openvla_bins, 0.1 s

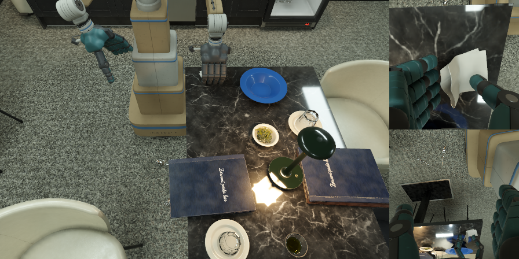R -356 -305 1046, 35 52 78, 11 -85 51, 156, tips 0 -96 181, 43 93 184, 14 93 184, -14 93 184, -43 93 184. L 86 -278 1160, -2 59 81, -3 -81 59, 59, tips 0 44 181, 43 -41 184, 14 -41 184, -14 -41 184, -43 -41 184. Camera 1630, 2 -51 -86

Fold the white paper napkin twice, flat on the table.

128 128 128 128 128 128 255 128 128 128 128 128 128 128 128 128 128 128 128 128 128 128 129 125 130 129 122 119 97 128 128 128 128 128 128 128 128 128 128 128 128 128 128 128
